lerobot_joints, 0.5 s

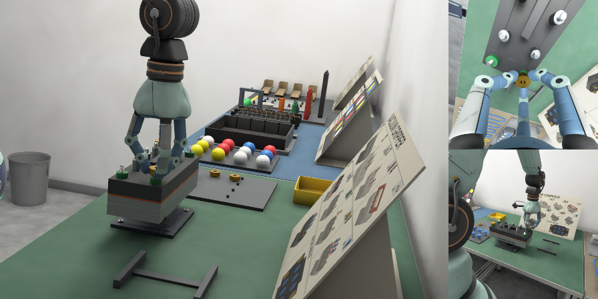R joints 18 20 114 4 39 -10, 404 -135 137, -1 0 -100, 98 -20 -1, 20, tips 0 -18 146, 16 8 146, -15 10 146. Torso joints 275. Base. Camera 529 -1017 401, -2 97 -24, 99 4 10
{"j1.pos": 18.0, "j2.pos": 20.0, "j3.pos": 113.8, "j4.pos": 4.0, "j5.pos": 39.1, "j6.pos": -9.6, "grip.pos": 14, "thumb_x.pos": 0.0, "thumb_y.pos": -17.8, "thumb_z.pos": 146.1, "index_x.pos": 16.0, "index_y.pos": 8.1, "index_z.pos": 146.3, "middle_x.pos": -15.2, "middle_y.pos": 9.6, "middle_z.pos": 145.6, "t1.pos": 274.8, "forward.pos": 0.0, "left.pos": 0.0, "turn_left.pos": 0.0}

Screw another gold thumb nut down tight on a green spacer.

{"j1.pos": 18.2, "j2.pos": 20.1, "j3.pos": 113.9, "j4.pos": 4.4, "j5.pos": 38.9, "j6.pos": 57.5, "grip.pos": 4, "thumb_x.pos": 0.0, "thumb_y.pos": -3.5, "thumb_z.pos": 139.1, "index_x.pos": -3.9, "index_y.pos": -0.8, "index_z.pos": 135.3, "middle_x.pos": 1.2, "middle_y.pos": -2.7, "middle_z.pos": 135.6, "t1.pos": 274.8, "forward.pos": 0.0, "left.pos": 0.0, "turn_left.pos": 0.0}
